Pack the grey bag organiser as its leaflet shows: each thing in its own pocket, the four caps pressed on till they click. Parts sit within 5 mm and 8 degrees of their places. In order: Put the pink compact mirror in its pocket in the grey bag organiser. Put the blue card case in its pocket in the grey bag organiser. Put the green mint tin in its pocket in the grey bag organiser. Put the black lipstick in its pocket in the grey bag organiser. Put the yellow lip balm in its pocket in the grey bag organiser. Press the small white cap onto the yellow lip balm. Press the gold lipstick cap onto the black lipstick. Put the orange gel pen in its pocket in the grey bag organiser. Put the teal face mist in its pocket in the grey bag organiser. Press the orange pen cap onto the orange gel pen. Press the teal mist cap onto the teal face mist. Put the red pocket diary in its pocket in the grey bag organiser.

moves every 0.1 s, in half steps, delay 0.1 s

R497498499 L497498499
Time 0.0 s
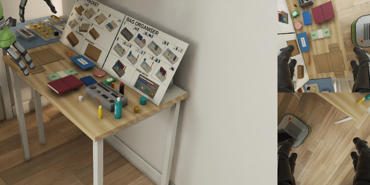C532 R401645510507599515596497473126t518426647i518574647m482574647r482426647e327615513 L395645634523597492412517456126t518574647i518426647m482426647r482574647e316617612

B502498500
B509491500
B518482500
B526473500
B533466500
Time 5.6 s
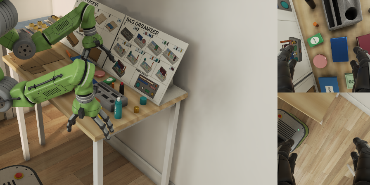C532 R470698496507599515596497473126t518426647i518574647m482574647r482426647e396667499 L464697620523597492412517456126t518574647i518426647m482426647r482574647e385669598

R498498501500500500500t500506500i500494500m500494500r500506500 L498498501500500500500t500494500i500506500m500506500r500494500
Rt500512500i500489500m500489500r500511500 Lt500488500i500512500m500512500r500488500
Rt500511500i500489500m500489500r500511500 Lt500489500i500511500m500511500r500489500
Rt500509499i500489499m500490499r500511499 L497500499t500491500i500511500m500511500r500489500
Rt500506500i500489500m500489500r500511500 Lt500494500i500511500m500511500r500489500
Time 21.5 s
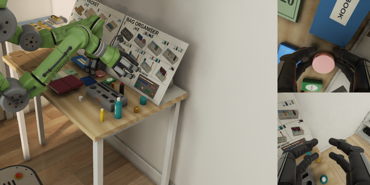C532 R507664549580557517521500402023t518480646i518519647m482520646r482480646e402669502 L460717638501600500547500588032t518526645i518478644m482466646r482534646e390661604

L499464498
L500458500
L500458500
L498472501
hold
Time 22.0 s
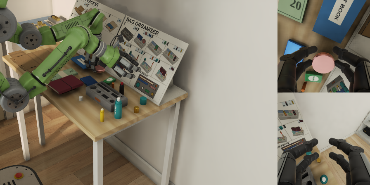C532 R507664549580557517521500402023t518480646i518519647m482520646r482480646e402669502 L460709637501600500547500588032t518526645i518478644m482466647r482534646e391659604

L497498499
hold
L497496499501500502500t500498500i500502500m500516497r500484497
L489488500502506506500t500494499i500508498m500522495r500478495
L480478504507514510500t500494498i500509497m500523494r500478494
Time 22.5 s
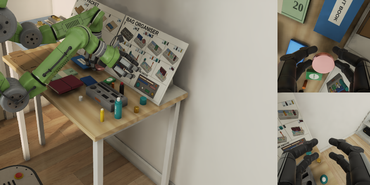C532 R507664549580557517521500402023t518480646i518519647m482520646r482480646e402669502 L459707638499600500547500588030t518525645i518479644m482466647r482534646e391658604

Re503498501 L474474505511522515500t500497499i500505498m500521495r500479495e504490494
L469474504512528519500t500507503i500488504m500506500r500494500
L471476504515530520500m500508500r500493500
L476478504515530520500m500509500r500492500
L481478502517530519500m500511499r500490499
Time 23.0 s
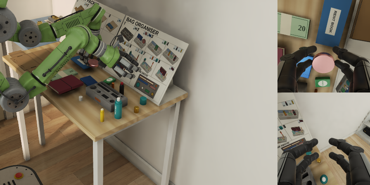C532 R507664549580557517521500402023t518480646i518519647m482520646r482480646e402669501 L452701639487598512565499576036t518527647i518475646m482465647r482534647e391655602

L484478503519528518500i500498500m500512499r500489499
L490482502519528518500m500513498r500487498
L494484501520530517500m500514498r500486498
L500482500522530515500m500515497r500485498
L504484498521528513500m500516497r500484497
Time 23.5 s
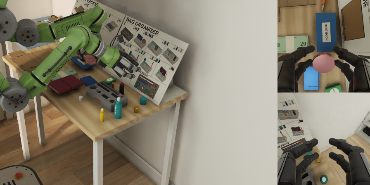C532 R507664549580557517521500402023t518480646i518519647m482520646r482480646e402669501 L450696641478592533583500555040t518528647i518472647m482466648r482534648e391652597

L509486496522528510500m500517496r500483497
L513486494522530510500m500518496r500482496
L517486493524530509500r500481496
L520488491523530508500m500519495r500479495
L523488488525530507500m500520495r500478495
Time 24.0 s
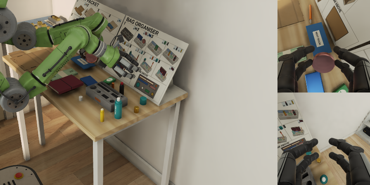C532 R507664549580557517521500402023t518480646i518519647m482520646r482480646e402669502 L454693640481581556595500532040t518528647i518472647m482467648r482534648e390654591

L527488486524528505500m500521494r500477494
L530492483524528505500m500522494r500476494
L533492480525530502500m500523494r500475493
L535492474526530500500m500524493
L537494469525530498500m500525493r500474492
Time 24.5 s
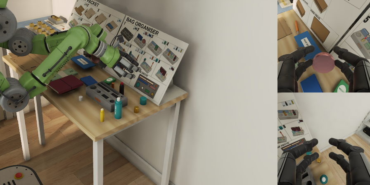C532 R507664549580557517521500402023t518480646i518519647m482520646r482480646e402669502 L462690636496566575600500506040t518528647i518472647m482467647r482534647e389657584

L539494464525530498500m500526492r500473492
L539494459525530498500r500472491
L541494454524530496500m500527492r500471491
L540496450524530494500m500528491r500470491
L540498446523530492500m500530491r500470490
